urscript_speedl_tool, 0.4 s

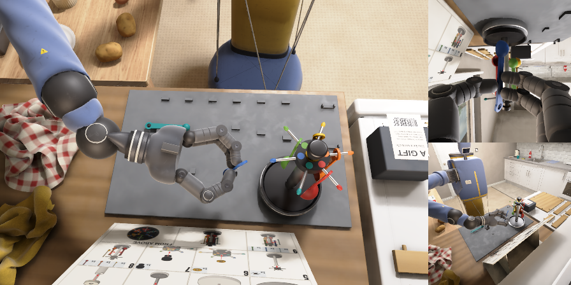R 18 550 171, 94 30 -14, 18 -8 98, 4, tips 0 -14 157, 15 12 160, -15 13 160. Base. Camera 1555, -5 92 38, 100 5 0

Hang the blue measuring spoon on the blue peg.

speedl(in_tool([-0.067, 0.001, 0.059, -0.52, -0.58, -0.25]), a=5)
rq_move(255)
set_thumb([0.000, -0.002, 0.003])
set_index([0.000, 0.000, 0.000])
set_middle([0.000, -0.003, -0.002])
set_base([0.000, 0.000, -0.002])
